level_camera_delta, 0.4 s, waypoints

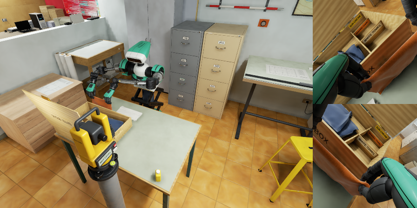R -641 940 1420, -2 100 -4, -27 -4 -96, 0, tips 17 39 123, 21 56 126, 4 53 125, -13 48 122, -28 50 109. L -469 940 1328, -2 100 -4, 65 5 76, 0, tips 16 -38 124, 20 -55 127, 3 -52 126, -13 -47 121, -28 -49 109. Base. Camera 1862, -1 59 81, 100 1 0

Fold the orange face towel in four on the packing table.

R526550548499503500500t501513494i500489496m500495497r500501500l500502500 L527552550500502501500t501481493i499516494m501508496r500500500l500500500 B500500500
